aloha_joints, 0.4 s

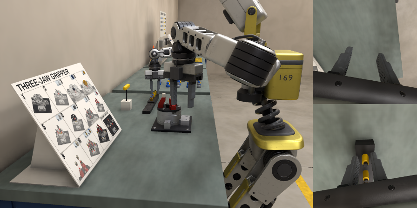R joints 93 67 -100 76 -79 84 86, 462 -438 899, -3 14 -99, -98 -19 0, 24. L joints 122 76 -98 136 -68 100 -59, 280 265 1029, 0 0 -100, -86 51 0, 50. Torso joints 380. Base. Camera 242 1135 1257, 13 -96 -26, -99 -13 0
[2.129, 1.320, -1.714, 2.377, -1.186, 1.741, -1.023, 0.45, 1.628, 1.177, -1.749, 1.328, -1.374, 1.466, 1.506, 0.22, 0.380, 0.000, 0.000, 0.000]

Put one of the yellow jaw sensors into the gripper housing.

[2.128, 1.320, -1.714, 2.377, -1.186, 1.741, -1.023, 0.46, 1.625, 1.179, -1.749, 1.330, -1.375, 1.462, 1.506, 0.00, 0.380, 0.000, 0.000, 0.000]
